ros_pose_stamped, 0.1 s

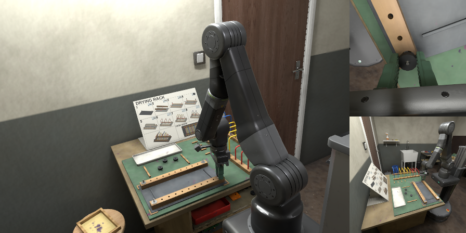R 385 -13 51, -1 0 -100, 96 -28 -1, 24. Base. Camera -362 469 690, 86 -35 -37, -41 -91 -10
pose: {position: {x: 0.3847, y: -0.0129, z: 0.0512}, orientation: {x: -0.799, y: -0.601, z: 0.003, w: 0.003}}
gripper: {position: 0.0244}
base: {forward: 0.0000, left: 0.0000, turn_left: 0.000}

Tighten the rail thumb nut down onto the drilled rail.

pose: {position: {x: 0.3850, y: -0.0133, z: 0.0514}, orientation: {x: -0.800, y: -0.601, z: 0.003, w: 0.003}}
gripper: {position: 0.0353}
base: {forward: 0.0001, left: 0.0000, turn_left: 0.000}
